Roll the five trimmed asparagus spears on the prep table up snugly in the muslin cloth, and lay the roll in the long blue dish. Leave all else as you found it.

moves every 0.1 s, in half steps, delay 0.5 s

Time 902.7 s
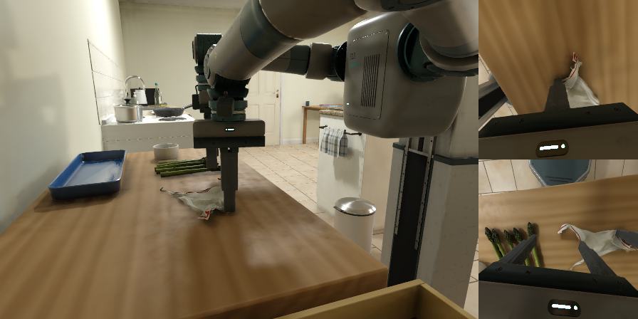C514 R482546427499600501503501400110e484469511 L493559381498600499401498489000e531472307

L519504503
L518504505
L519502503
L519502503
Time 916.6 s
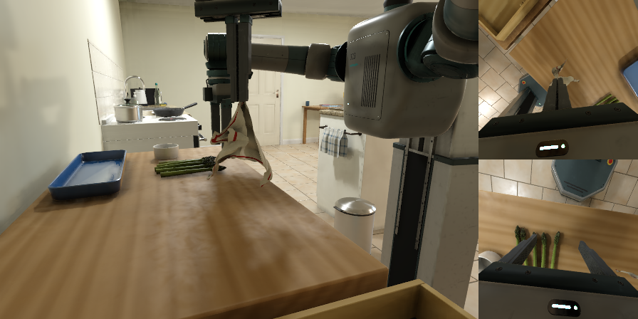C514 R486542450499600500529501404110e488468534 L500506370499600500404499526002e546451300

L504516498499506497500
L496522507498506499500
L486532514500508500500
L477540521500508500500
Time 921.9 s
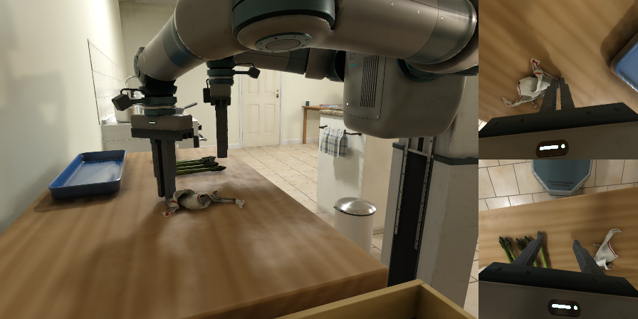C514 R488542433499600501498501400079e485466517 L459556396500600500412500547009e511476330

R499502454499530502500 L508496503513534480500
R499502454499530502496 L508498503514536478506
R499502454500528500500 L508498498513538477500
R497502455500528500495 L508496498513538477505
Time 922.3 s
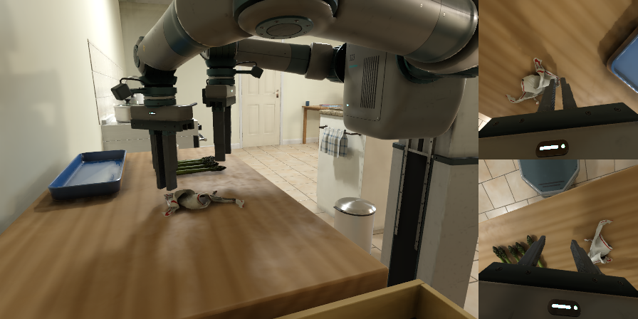C514 R489543424499600501482501402067e485467508 L459552396500600500412500547014e511473330

R496504456499528502500 L509496497514538476500
R497506457499528502496 L509496494516536477505
R497508457497526501500 L509496494516536477500e481520533
R496508459497526501496 L508496491514536478505e478518536
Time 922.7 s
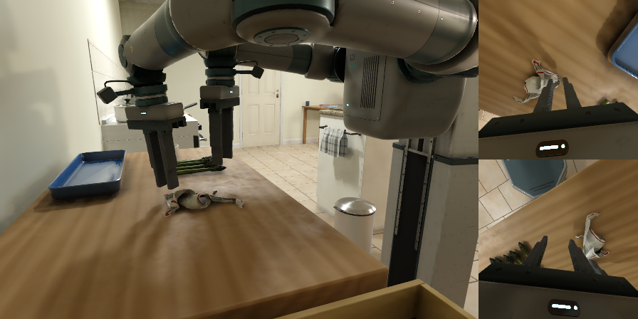C514 R489543416499600501464501407056e485467500 L460552396511599506421505561024e511475331

R493508460499526502500 L509496489513538477500e478514543
R492510461499528502495 L508496488513538477505
R491510460499528502500 L507496486513538477500
R489510462499528502496 L508498484514536476505
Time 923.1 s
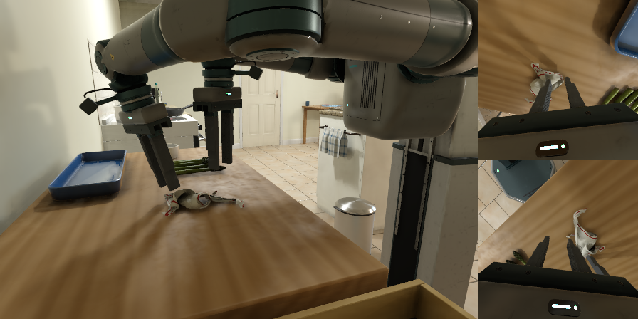C514 R488544408499600501449501414047e485467491 L461551395526596510438509578034e508479334

R489510462500526500500 L509498482514536476500e478516558
R487510462500526500495 L508498481513536477505e477504564
R486510464499528502500 L506496480513538477500e476506573
R486508467499526502500 L505496482513536480500e477508571
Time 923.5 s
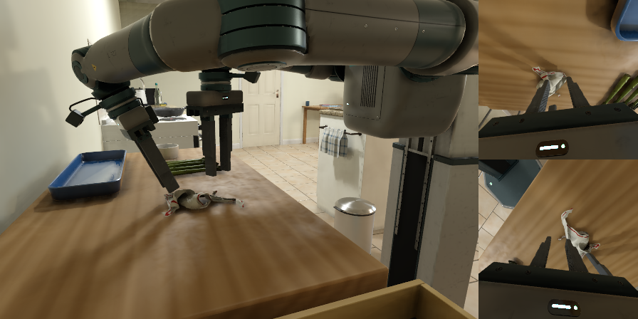C514 R487546401499600501437500423038e486468484 L462551393541591511457509590044e505482340

R491506477499518502500 L505498489510526485500
R496502488
hold
L504496501
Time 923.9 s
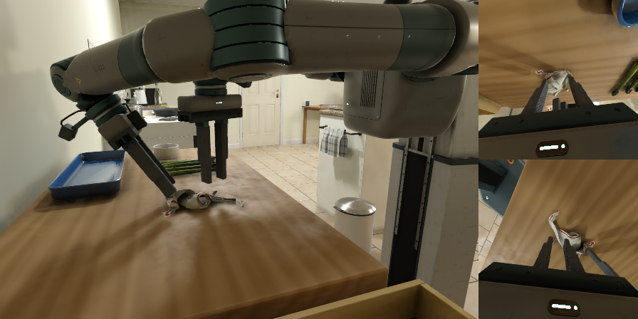C514 R484548394500600501425501434029e488470477 L463551390555583508479505598054e502484348

hold
hold
hold
hold
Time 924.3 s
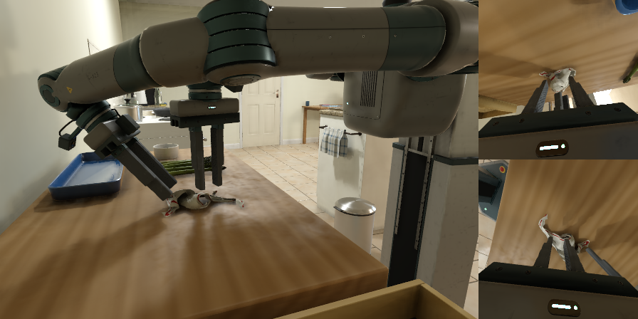C514 R482550389499600501418500443029e489471472 L463551388564577504495499600054e499485356

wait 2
R502504504 L505502503
R502512504498502499500 L505506503
R502518504 L505510503
R501518503 L506510502
R502518504 L506510502500498500500
R503516502499502502500 L506510502
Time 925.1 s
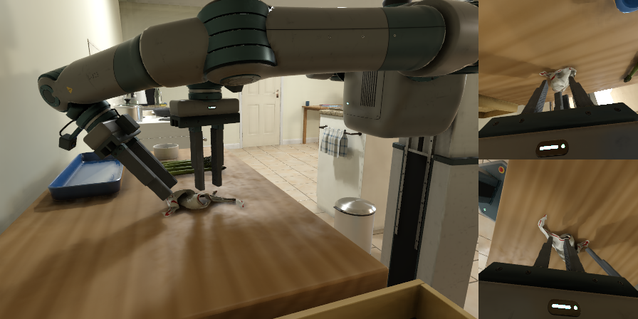C514 R482550389499600501418500443029e489471472 L463551387564577503496500600054e499485356

R503516502 L506510502
R503516502 L506510502
R502516504500502500500 L506510502
R502516504 L504510501
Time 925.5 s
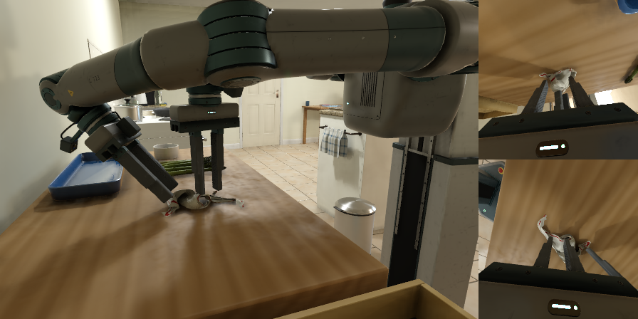C514 R482552389500600501417500444029e489473473 L463552388564577503496500600054e499486356

R502516501 L503510502
R502516501 L503508502499498502500
hold
R502504504 L504502501
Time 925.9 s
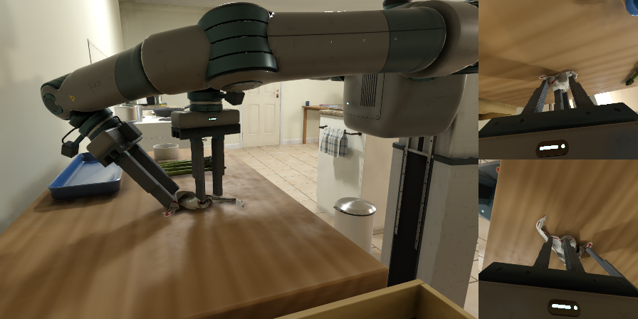C514 R483555389499600500417499445029e489475473 L464554388564576504495500600054e500487355

hold
hold
L503498502
hold
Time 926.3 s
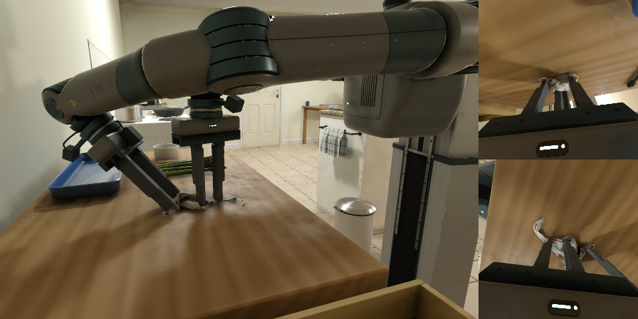C514 R483559389499600500416500445029e489477473 L464557388564577504494500600054e500488355

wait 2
R502504504 L506502502
hold
L508506503
hold
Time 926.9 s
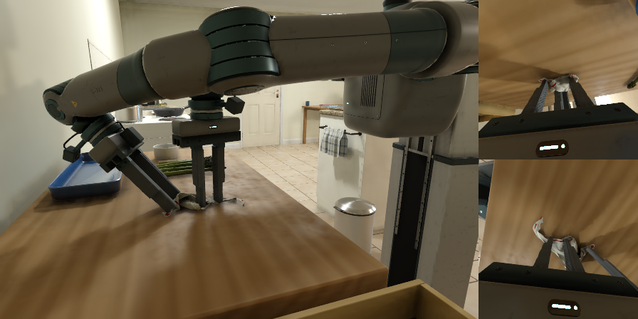C514 R483559389499600500416499445029e489477473 L465557387564577504494500600054e500488355

hold
hold
hold
hold
hold
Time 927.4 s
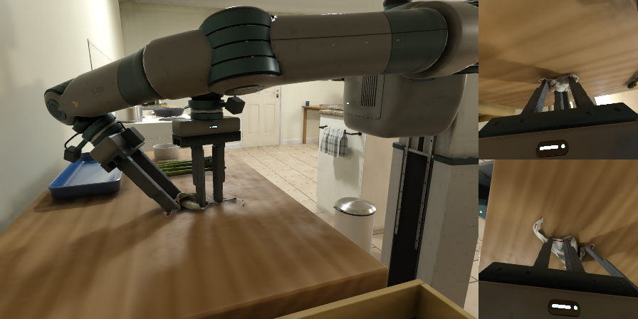C514 R483559389499600500416499445029e489477473 L465557388564577504494500600054e500488354

L504504501
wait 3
L505504503500500500504
R503504502500502500500 L505504503499500497500
hold
L505506503500500500497
L505506503500500500500
hold
hold
R503506502
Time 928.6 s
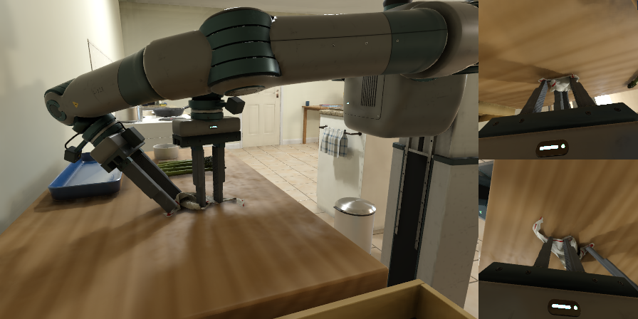C514 R483559389499600500416499446029e488477473 L465557388564576504494500600058e500489354

R503506502500494500500 L503506502501500503500
R505504503500486500500 L501506503499498504505
R508504503501480498504 L501506503499498509503
R508504503501476498500 L499508502499500509500
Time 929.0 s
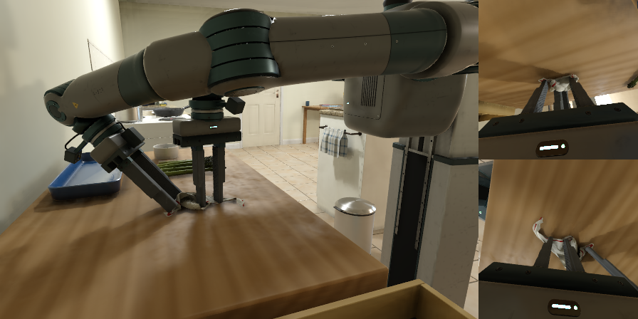C514 R483559389498600500416498446029e488477473 L465557388565576504494500600055e500489355

R509504501501476498500 L499508502499500512500
R509506501498476499497 L497508501499500512500
R509504501498476499490 L497508501499498512504
R508506503501476498505 L496510499499498512500
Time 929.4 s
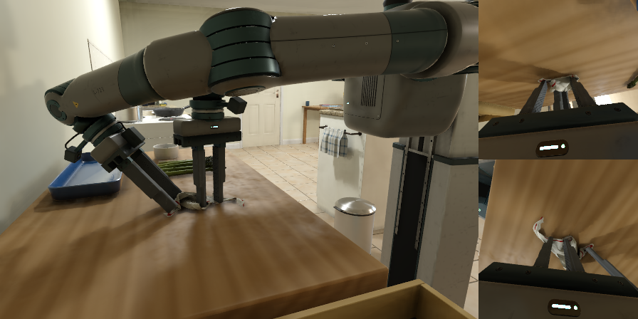C514 R483559389498600499418498442029e488477473 L465557388564577504494500600060e500489354

R509506504501476498511 L496510499499500512500
R511506502501478498500 L496510499499500512500
R509504501501478498500 L496510499499500512503
R509504501501478498500 L494510501499498512500
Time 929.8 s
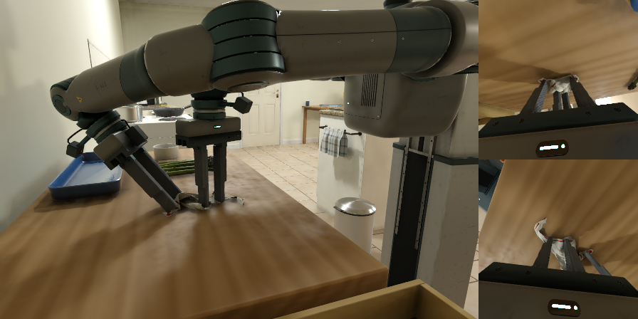C514 R484559389499600499427498432023e488477473 L465557388559580504494500600061e501487351

R509504501501480498503 L494510501499498512500
R511504502500480500500 L494508501499500512500
R509504504500482500500 L494510501499500512503
R509504504501482498500 L496510499499500512500
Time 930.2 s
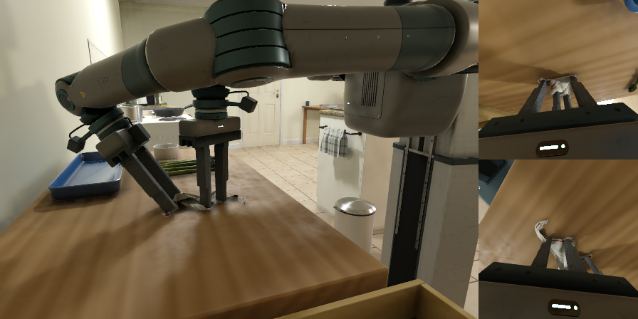C514 R485559389499600499437499423034e488478474 L464557388555584503494500600065e502486348

R508504503501482498504 L496510499499498512500
R509504501501482498500 L496508499499498512500
R509504501501482498500 L493508500499500512504
R511504502501484498500 L493510500499500512500
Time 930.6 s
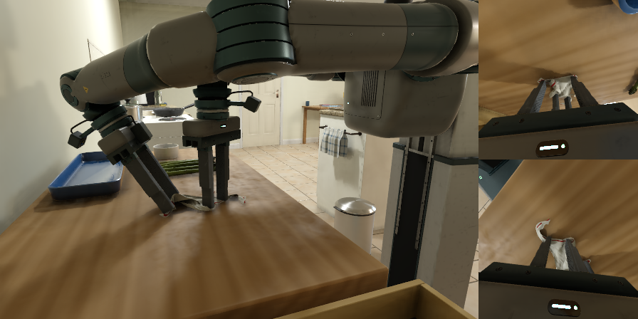C514 R486559389499600499446499416037e488478474 L463557388550587503493500600068e503485345

R511506502501484498504 L494510501499500512500
R511506502500486500500 L496508499499500512500
R511506502500486500503 L496508499499500512503
R511504502501486498500 L493508500499498512500
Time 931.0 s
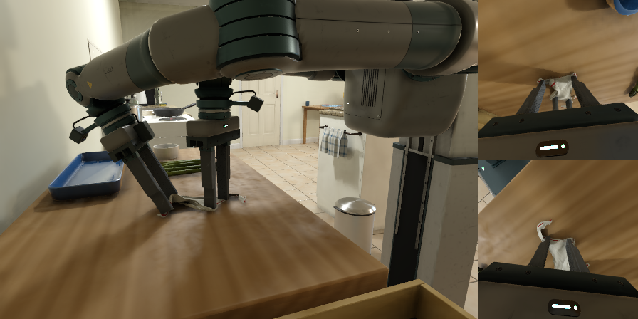C514 R487559390499600499455499411041e488478474 L462558388545589503493500600071e504484343

R508506503501488498500 L496508499499498509500
hold
hold
hold
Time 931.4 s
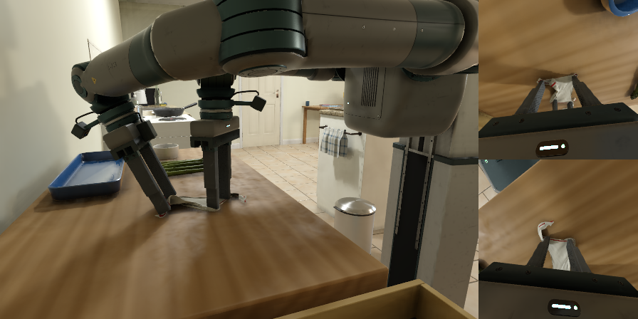C514 R488559390499600499462499407047e488478474 L461558388539592503493500600074e505483340

hold
hold
hold
hold
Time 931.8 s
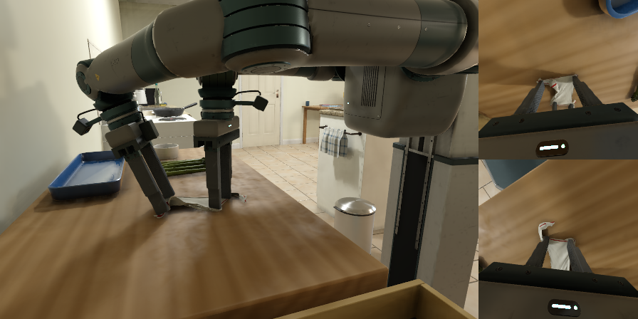C514 R488559390500600499468499405048e488478474 L460558388535594503493500600074e506482338

hold
R506504502501498498505 L499506502499500504506
R508506503501494498500 L496508499499500509500
R509506501499490497500 L494508501499500512500
R511506502499488497500 L493508500499500512497
R511504502501488498503 L493508500499498512500
R512506503500490500500 L494508501499498512503
R511506502500490500503 L494508501499498512505
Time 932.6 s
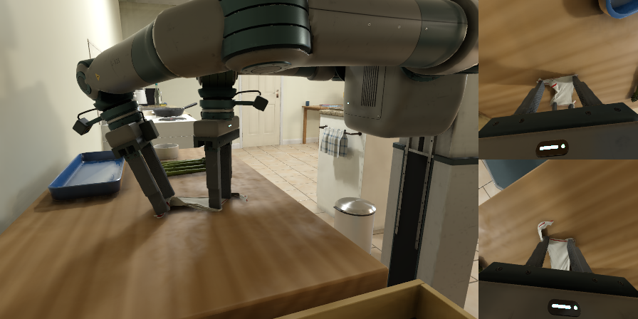C514 R488559390500600499468499405052e488478474 L460558388535594502493500600079e506482338

R511506502500490500500 L496508499499500512500
R511504502501490498503 L494506498499500512500
R512506503501490498500 L494506498499500512500
R511506502501490498504 L491508499501500510504
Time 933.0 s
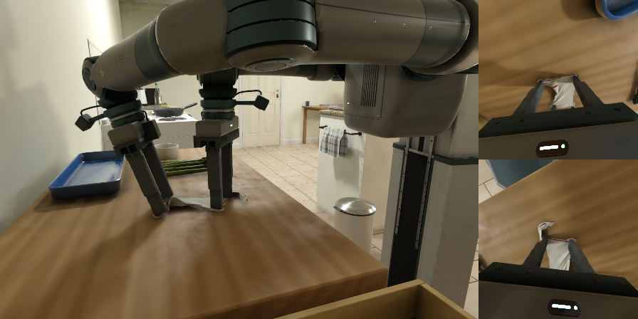C514 R489559390500600499473499404055e488478474 L459558387529596502493500600076e507481336

R511506502501490498500 L493508500501500510500
R511504502501492498503 L493506500501498510500
R513506502501492498500 L493506500499498512500
R512506501500492500503 L493506500499500512503
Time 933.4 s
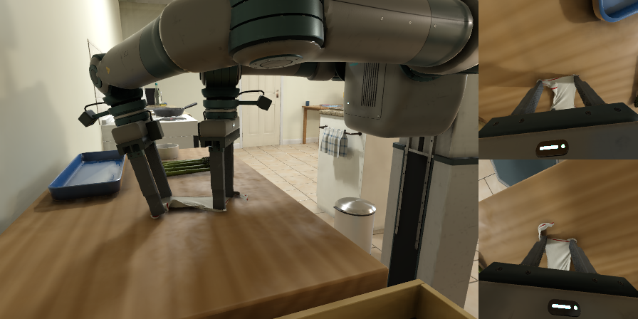C514 R490559390500600499479499402059e488478474 L458558387523597502493500600081e509481333

R511506502500492500500 L493506500499500512500
R511504502501492498503 L493506500501500510500
R512504503501492498500 L493506500501498510500
R513506502501492498503 L493506500499498512504
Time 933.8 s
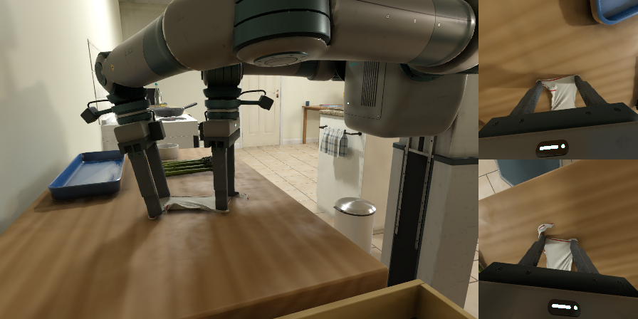C514 R491559390500600499484499401065e488478474 L457558387518598501493500600084e510480332

R511506502501492498500 L493506500499500512500
R511506502501492498504 L493506500501500510500
R511504502 L493506500499500509500
R511504502501494498503 L493504500499500509503
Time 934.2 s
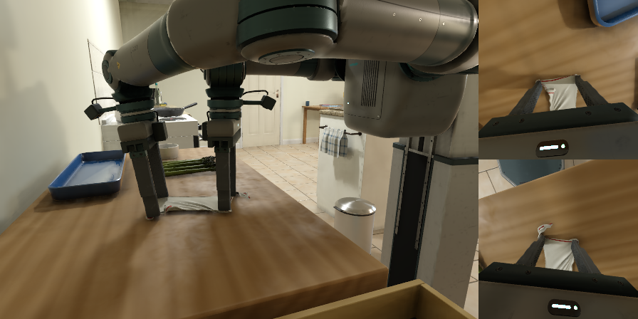C514 R492559390500600499488499401070e488478474 L456559387512599501493500600087e511480330

R512506503501494498500 L493506500499500512500
hold
R511504502500496500500 L497504501
hold
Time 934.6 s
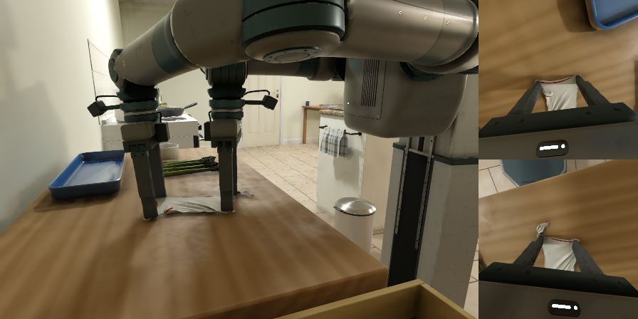C514 R493559390500600499492499400076e488478474 L455559387506600501492500600091e512480328

R506506502
hold
hold
L500506500
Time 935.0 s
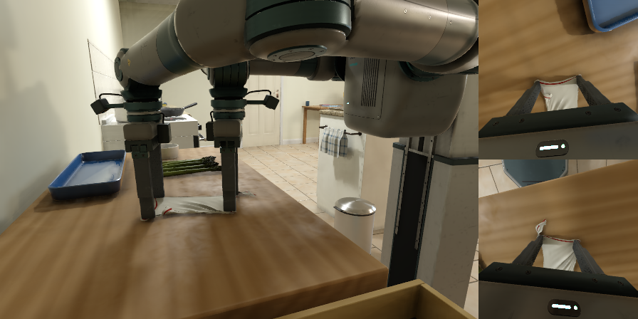C514 R494559390500600499495499400079e488478474 L454559387500600500493500600094e513480327

hold
R506504502501498498503 L497506501499498502505
R508506503
R509506501499496497503 L496504499
R511506502499494497500 L494506498499500502497
R512504501501494498504 L493506500
R513506502501494498500 L493506500
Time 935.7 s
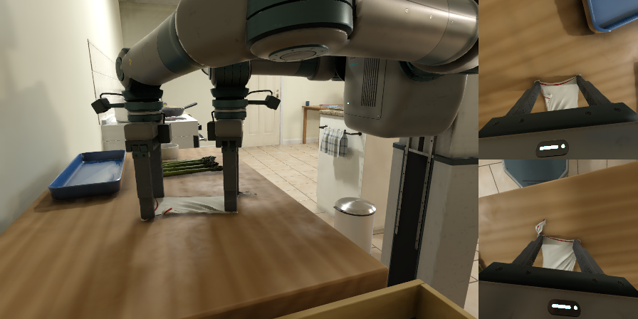C514 R494559390500600499495499400079e488478474 L454559387500600500493500600094e513480326

R513504502500494500503 L493504500500498500505
L493504500
R511506502501496498504 L493506500499498502507
R511506502501496498500 L494506501499500502500
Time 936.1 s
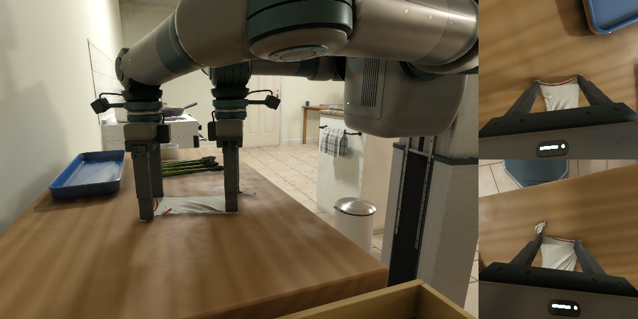C514 R495559390500600499497499400083e488478475 L453559387500600500492500600097e513480327

R512504501499496497504 L494504501
R513504502499494497500 L493504500
R511506502501494498503 L493504500499500502503
R511506502 L493506500
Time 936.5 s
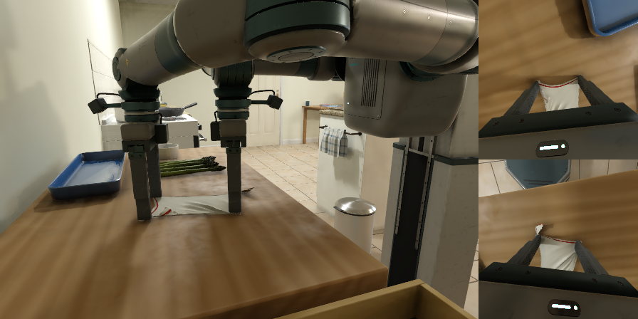C514 R496559390500600499500499400089e488478474 L452559386500600500492500600100e513480327

R511506502500496500503 L493506500
R513504502 L493504500
R512504503499496497504 L491504499499498502503
R511506502499496497500
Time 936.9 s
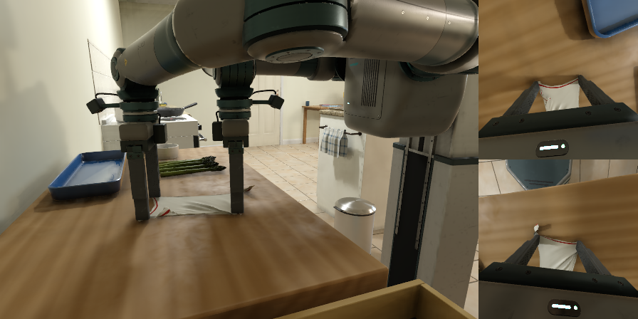C514 R497559390501600499502499400096e488478474 L452559386500600500492500600102e512480328

R511506502498496499503 L494506498
R511504502 L493504500
R513504502500498500503 L493504500499498502504
R512504501498498499500 L493506500
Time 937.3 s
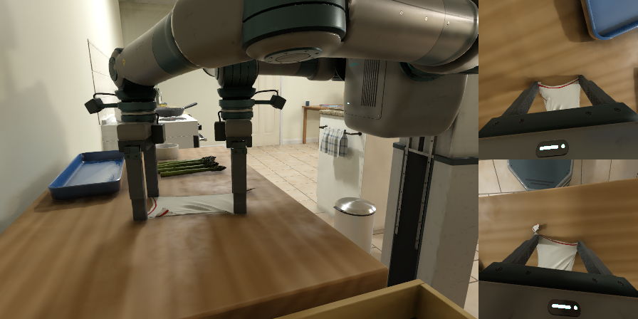C514 R498559390500600500504500400101e488478474 L451559386500600500492500600105e512480328

R511504502498498499504 L493504500
R511504502498498499500 L494504498
R509506501498498499500 L494504498
L496506499
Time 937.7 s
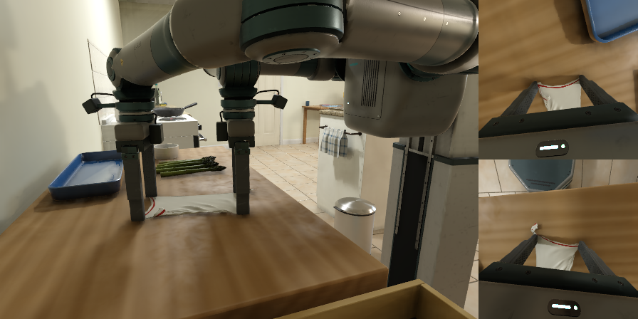C514 R499559390500600500507500400107e488478474 L450559386499600500492500600108e512480329

R506504502 L497506501498500499505
hold
hold
L500504500499498502497
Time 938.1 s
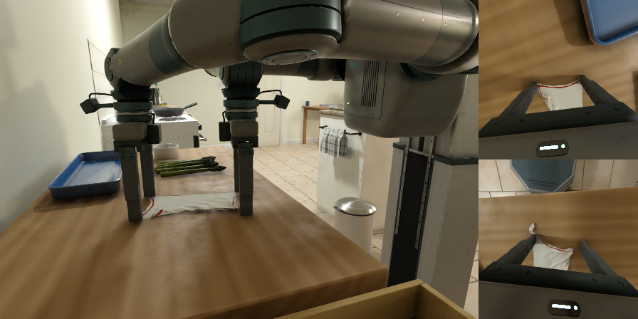C514 R500559391500600500508500400114e488478473 L449559386499600500492500600111e511480329

hold
L500504500
hold
hold
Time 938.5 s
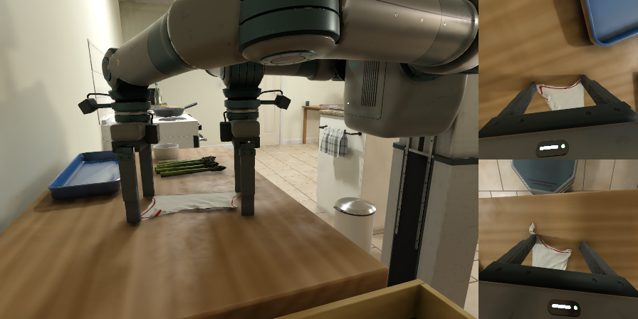C514 R500559391500600501510501400114e489478473 L448559386500600500492500600116e511480330

hold
hold
R504494501 L500492500
R504482501 L500482500
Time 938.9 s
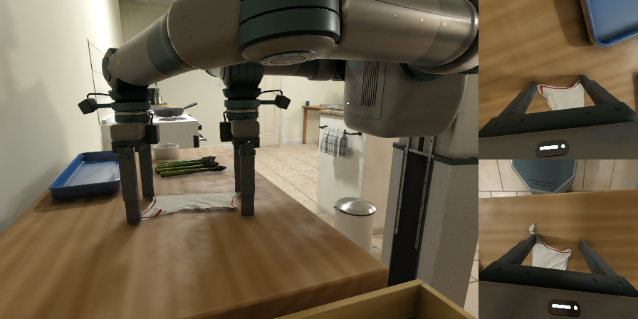C514 R500559391500600501510501400114e488478473 L448559386500600500492500600113e511480329

R502474501 L499474502
R501470503498502499500 L501470503499498502503
R501474506498512496500 L504476501499486502503
R501480510499524494500 L507482497500474500493
R496484517497534493500 L508486491500464500500
R490486522497538493500 L512488486500460500500
R486486532497538491500 L517488482500460500500
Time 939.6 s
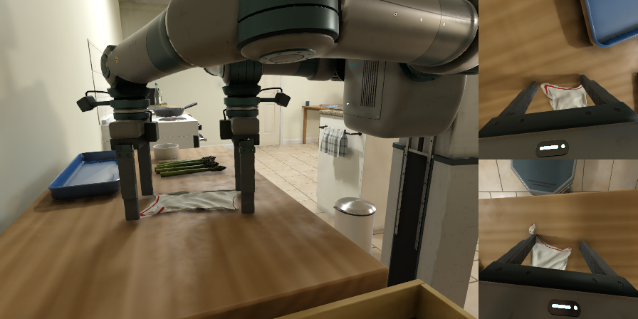C514 R500557390501600500509500400114e488477474 L448557386500600500491500600113e511479329

R483488537497538491500 L519488479500460500496
R479490539497538491500 L522488478500460500500e512492482
R478492540498538492500 L524490478500460500500e513492480
R475492541498536492500 L526492479500460500500e517490478
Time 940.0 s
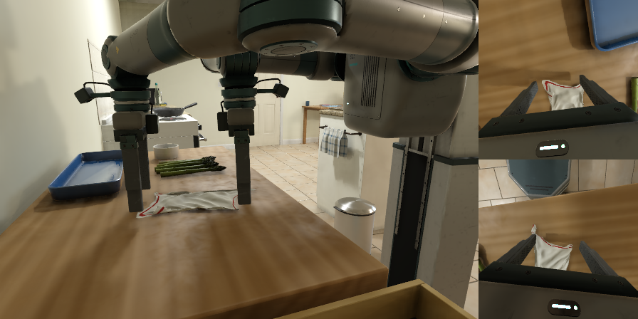C514 R500554392503600499498499400114e488475476 L448554385499600500479500598109e512478328

R476490539498536492500 L526494479500460500497e517494478
R477492535497538493500 L526494479498460499507e516498479
R477490531497538493505 L522490481498460499500
R479494524497538491500 L523494487501460498500
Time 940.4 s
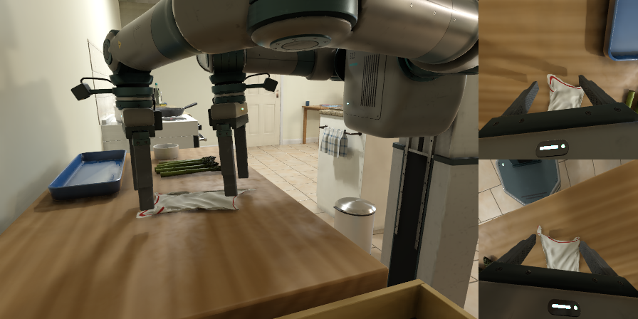C514 R497552397508600496475498403114e486475484 L451552381499600500457500590105e514477324

R480496516497538491500 L522498493501460498496
R480498508496538492500 L519498501500460500500
R480500501493536496500 L517498504500460500500
R482502498491536496500 L518500505500458500500
